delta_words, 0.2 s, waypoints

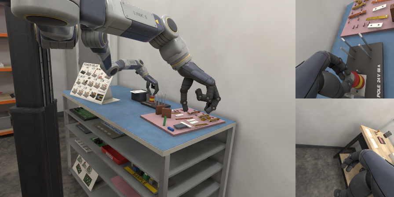R 151 171 578, 0 100 -1, 100 0 0, 49, tips 15 14 125, 24 79 126, 6 78 125, -10 40 66, -21 40 60. L 45 344 1488, 2 100 1, -97 2 25, 7, tips 21 -39 122, 24 -62 125, 5 -59 124, -9 -40 59, -21 -40 54. Base. Camera 428, 1 25 97, 100 -4 0

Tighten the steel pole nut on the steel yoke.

R near 1 tipaway 0 open 1t500500500m500499500r500500500l500500499 L right 1 up 2 near 1 tipnear 1 close 2t495500500i499505499m501499500r499498496l500499499 B500500500
